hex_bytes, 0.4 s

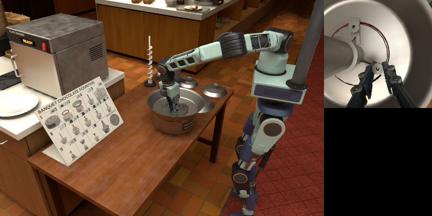R 72 783 1188, 17 97 14, 63 0 -77, 23. Base. Camera 923, 1 54 84, 100 -1 0

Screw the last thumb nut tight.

80180B8007E8800805BA1800800800
